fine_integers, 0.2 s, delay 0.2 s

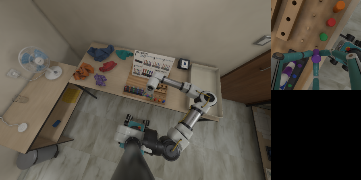R 427 -24 89, 0 0 -100, -100 3 0, 17, tips 0 -14 199, 13 8 199, -14 8 199. Base. Camera 115 11 998, 34 11 -93, 29 -96 0
42737,-2379,8936,-21872,22503,46,1750,0,-1420,19880,1329,755,19859,-1377,807,19927,0,0,0

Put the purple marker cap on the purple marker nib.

44825,392,17553,-22251,22147,-54,320,0,-965,19749,736,503,19677,-621,315,19615,1,10,0
